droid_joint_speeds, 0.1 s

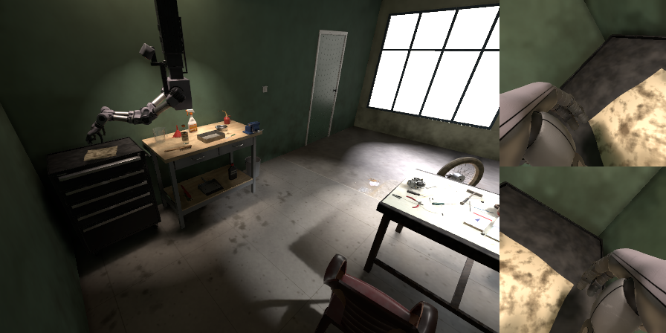R joints 51 -17 50 -18 -66 12, 728 -100 350, -1 0 -100, 100 0 -1, 60, tips 15 9 125, 24 85 126, 5 84 125, -11 40 66, -27 38 59. L joints 51 -17 49 -19 -66 13, 728 99 351, -1 0 -100, -100 0 1, 60, tips 15 -10 124, 24 -84 125, 5 -84 125, -11 -40 66, -27 -38 60. Torso joints 619. Base. Camera 317 2194 1037, -38 -80 -47, -90 43 0

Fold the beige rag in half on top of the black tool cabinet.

[0.00, 0.00, 0.01, 0.00, -0.02, 0.00, 0.37, 0.000, 0.000, 0.000, 0.000, 0.000, 0.000, 0.000, 0.000, 0.000, 0.000, 0.000, 0.000, 0.000, 0.000, 0.000, 0.00, 0.00, 0.01, 0.00, -0.01, 0.00, 0.38, 0.000, 0.000, 0.000, 0.000, 0.000, 0.000, 0.000, 0.000, 0.000, 0.000, 0.000, 0.000, 0.000, 0.000, 0.000, -0.100, 0.000, 0.000, 0.00]
